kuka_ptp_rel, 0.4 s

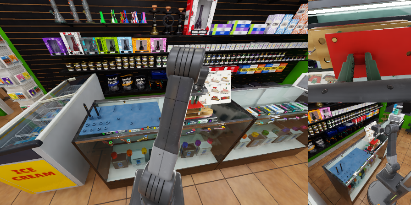R joints 20 34 68 -1 77 -32, 551 -247 135, 0 -1 -100, -22 98 -1, 19. Torso joints 480. Head 4 36. Camera -82 5 579, 81 6 -59, 7 -100 0

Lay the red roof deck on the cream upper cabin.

GRIP(33.9)
